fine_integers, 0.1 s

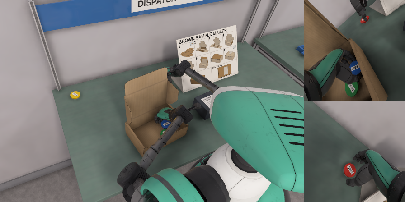R 664 -279 915, 1 0 -100, 99 -13 1, 73, tips 15 2 124, 21 91 126, 4 91 125, -13 91 122, -27 93 108. L 436 -126 898, -1 0 -100, -100 -1 1, 47, tips 15 -15 124, 21 -77 125, 4 -78 125, -13 -70 122, -28 -73 109. Base. Camera -67 371 1834, 53 -41 -74, -55 -83 7
66415,-27877,91513,23597,20635,213,7350,1499,243,12434,2147,9078,12576,366,9106,12520,-1274,9132,12189,-2747,9338,10769,43602,-12630,89756,22241,-22080,-63,4700,1473,-1550,12440,2120,-7741,12508,362,-7760,12496,-1268,-7032,12169,-2784,-7326,10925,0,0,0

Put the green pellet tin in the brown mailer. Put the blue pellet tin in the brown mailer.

66436,-27886,89871,23585,20639,224,7337,1507,271,12432,2142,9060,12574,371,9053,12523,-1272,9150,12189,-2743,9349,10771,43527,-12597,89734,22212,-22083,-115,4899,1460,-1518,12434,2120,-7941,12508,362,-7960,12496,-1268,-7232,12169,-2784,-7526,10925,-10,-3,0
